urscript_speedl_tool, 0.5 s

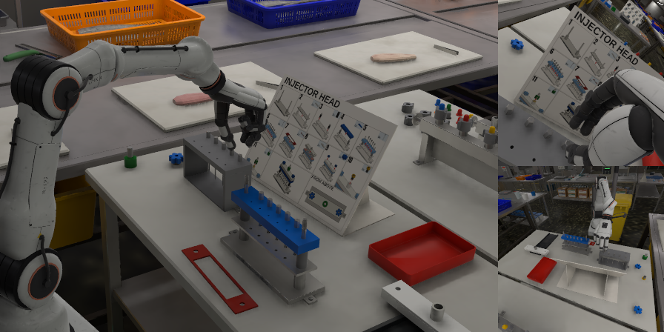R 5 783 1643, 6 100 4, 83 -7 55, 23, tips 21 44 177, 34 89 178, 9 89 178, -14 57 94, -30 56 85. Base. Camera 1811, 2 46 89, 100 -4 0

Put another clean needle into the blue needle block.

speedl(in_tool([-0.003, 0.001, 0.032, 0.00, 0.00, 0.00]), a=5)
rq_move(212)
set_thumb([0.000, 0.000, 0.000])
set_index([0.000, 0.000, 0.000])
set_middle([0.000, 0.000, 0.000])
set_ring([0.000, 0.000, 0.000])
set_little([0.000, 0.000, 0.000])
set_base([0.000, 0.000, 0.000])
